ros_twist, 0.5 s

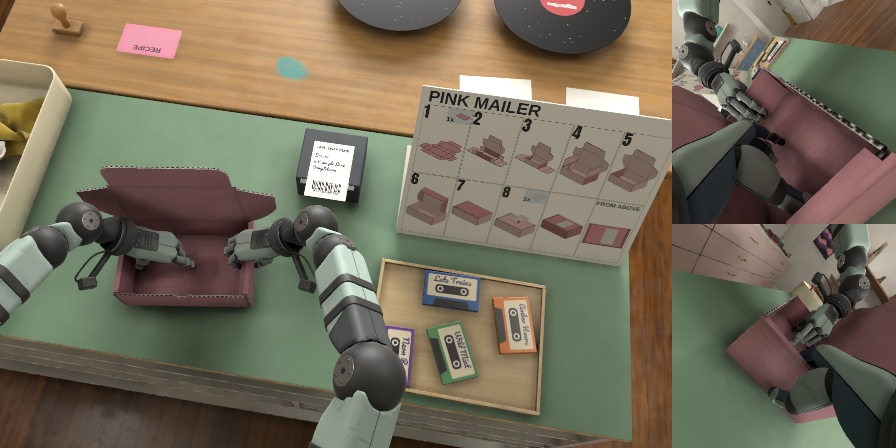R 593 -112 22, 0 14 -99, 4 99 14, 18, tips 13 32 103, 18 62 105, 4 63 104, -10 63 102. L 591 40 13, 1 -2 -100, -2 100 -2, 54, tips 16 8 102, 13 -80 106, 5 -37 62, -8 -33 56. Base. Camera 225 -263 1100, 38 0 -92, 1 -100 1

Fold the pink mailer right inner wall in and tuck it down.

right_twist: {linear: {x: 0.000, y: 0.000, z: 0.000}, angular: {x: 0.00, y: 0.00, z: 0.00}}
right_gripper: {position: 0.000}
right_thumb: {thumb_x: 0.003, thumb_y: 0.012, thumb_z: -0.009}
right_index: {index_x: -0.001, index_y: -0.009, index_z: -0.004}
right_middle: {middle_x: 0.000, middle_y: -0.009, middle_z: -0.003}
right_ring: {ring_x: 0.001, ring_y: -0.006, ring_z: -0.001}
left_twist: {linear: {x: 0.000, y: 0.000, z: 0.000}, angular: {x: 0.00, y: 0.00, z: 0.00}}
left_gripper: {position: 0.039}
left_thumb: {thumb_x: 0.000, thumb_y: 0.000, thumb_z: 0.000}
left_index: {index_x: 0.000, index_y: 0.000, index_z: 0.000}
left_middle: {middle_x: 0.000, middle_y: 0.000, middle_z: 0.000}
left_ring: {ring_x: 0.000, ring_y: 0.000, ring_z: 0.000}
cmd_vel: {linear: {x: 0.000, y: 0.000}, angular: {z: 0.000}}
